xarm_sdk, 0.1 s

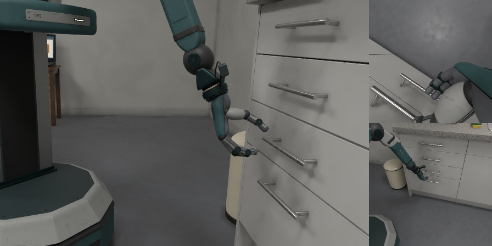R 718 160 530, 83 42 -36, -23 -34 -91, 44, tips 15 17 125, 21 76 125, 4 77 125. Camera 972 -556 738, -53 82 -23, 83 55 5
arm.set_servo_cartesian([718.2, 159.9, 530.4, -111.6, -10.7, -59.3])
arm.set_gripper_position(391)
arm.move_thumb(15.2, 17.4, 124.6)
arm.move_index(21.1, 76.4, 125.3)
arm.move_middle(4.1, 76.7, 125.4)

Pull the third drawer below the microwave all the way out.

arm.set_servo_cartesian([720.2, 160.4, 529.3, -111.5, -10.8, -59.2])
arm.set_gripper_position(330)
arm.move_thumb(15.2, 23.4, 124.6)
arm.move_index(21.1, 71.5, 125.3)
arm.move_middle(4.1, 71.8, 125.4)
